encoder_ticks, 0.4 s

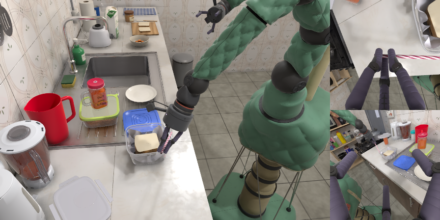R joints 10 23 21 88 60 87 31, 507 -50 375, -13 99 -7, 94 15 29, 102. L joints 55 -17 37 111 103 -18 64, 256 594 178, 14 45 -88, 80 -57 -16, 13. Torso joints 301. Camera -91 1031 773, 48 -62 -62, -78 -63 2
2161,2314,2284,3047,2736,3034,2397,102,2673,1851,2472,3310,3226,1844,2781,13,301

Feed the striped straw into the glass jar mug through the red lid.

2161,2313,2285,3048,2736,3034,2397,102,2501,1767,2616,3192,2995,1733,2938,1,301
